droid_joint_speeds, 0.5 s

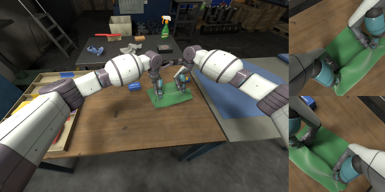R joints 85 46 -63 80 77 -95 11, 703 -325 835, -68 -12 -72, 67 29 -68, 0, tips 22 42 155, 29 62 155, 6 62 153. L joints 93 12 -79 79 75 -88 66, 663 -158 839, -68 -12 -72, -73 5 68, 0, tips 24 -49 152, 30 -71 155, 6 -68 153. Torso joints 454. Base. Head -6 50. Camera 205 -8 1406, 63 -6 -77, -10 -100 0

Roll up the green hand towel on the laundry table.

[-0.10, 0.20, 0.08, 0.33, -0.13, 0.39, 0.09, 0.98, -0.007, -0.059, 0.022, 0.001, 0.057, 0.015, -0.002, 0.033, 0.008, 0.08, 0.06, -0.14, 0.27, -0.35, 0.12, 0.22, 0.93, -0.005, 0.057, 0.019, 0.001, -0.042, 0.013, -0.001, -0.026, 0.008, -0.002, 0.000, 0.000, 0.000, 0.00, 0.00]
